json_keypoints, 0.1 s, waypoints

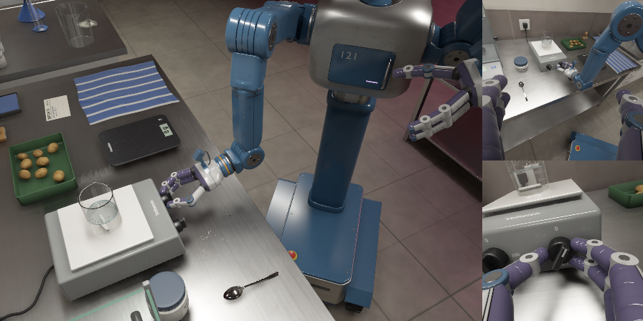R 593 -390 950, 70 -67 -25, -71 -69 -13, 24, tips 0 -25 145, 12 17 146, -12 15 146. L 512 89 1305, 17 -88 -44, -96 -25 12, 126, tips 0 75 145, 12 -74 147, -12 -74 147. Camera 1162 -18 1729, -68 -22 -70, -31 95 0
{"right": {"points": [508.6, -310.1, 979.0, 608.3, -375.1, 952.3, 577.1, -405.7, 946.7], "thumb": [0.0, -25.0, 144.9], "index": [11.5, 17.4, 146.3], "middle": [-11.5, 15.1, 146.4]}, "left": {"points": [491.5, 195.3, 1357.5, 442.3, 71.1, 1313.9, 582.6, 107.8, 1295.9], "thumb": [0.0, 75.1, 145.4], "index": [11.5, -74.1, 146.5], "middle": [-11.5, -74.1, 146.5]}}

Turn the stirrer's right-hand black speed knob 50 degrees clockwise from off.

{"right": {"points": [508.4, -310.8, 979.4, 604.0, -380.0, 952.9, 582.7, -400.4, 946.5], "thumb": [0.0, -19.2, 143.6], "index": [11.5, 11.6, 144.5], "middle": [-11.5, 7.7, 143.8]}, "left": {"points": [492.2, 195.7, 1356.8, 443.2, 71.4, 1313.3, 583.4, 108.3, 1295.3]}}
